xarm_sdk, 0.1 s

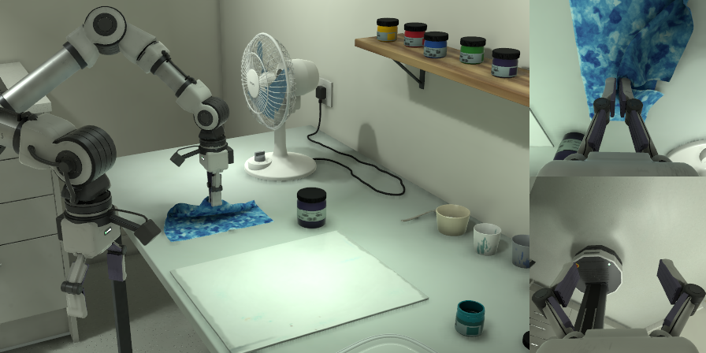R 679 -247 239, 0 -1 -100, 0 -100 1, 96. L 537 501 63, 0 0 -100, -68 74 0, 4. Camera 1234 -1062 806, -32 87 -37, 94 33 -2
right.set_servo_cartesian([679.2, -247.4, 239.1, 179.6, 0.2, 0.0])
right.set_gripper_position(850)
left.set_servo_cartesian([537.3, 500.5, 63.3, -179.8, -0.1, -137.5])
left.set_gripper_position(36)

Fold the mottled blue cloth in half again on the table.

right.set_servo_cartesian([679.2, -247.3, 239.1, 179.7, 0.2, 0.0])
left.set_servo_cartesian([542.0, 495.3, 57.0, -179.8, -0.1, -137.5])
left.set_gripper_position(0)
